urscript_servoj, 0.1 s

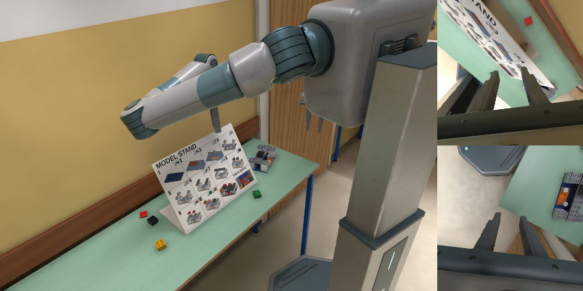R joints 48 48 -81 137 54 -94 141, 362 -200 209, 0 0 -100, 83 56 0, 39. L joints 54 49 -61 126 -106 100 139, 475 233 315, -2 -6 -100, 94 -33 0, 46. Torso joints 916. Base. Camera -449 701 853, 76 -39 -52, -49 -87 -8
servoj([0.8302, 0.8318, -1.4147, 2.3846, 0.9381, -1.6405, 2.4652]) # right
rq_move(176) # right
servoj([0.9437, 0.8559, -1.0573, 2.1908, -1.8534, 1.7515, 2.4296]) # left
rq_move(164) # left
set_torso([0.916])
set_base([0.000, 0.000, 0.0000])

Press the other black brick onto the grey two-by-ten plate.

servoj([0.8305, 0.8311, -1.4151, 2.3845, 0.9378, -1.6418, 2.4658]) # right
rq_move(178) # right
servoj([0.9105, 1.0272, -0.9735, 2.1990, -1.7753, 1.7004, 2.4509]) # left
set_base([0.000, 0.000, -0.0002])
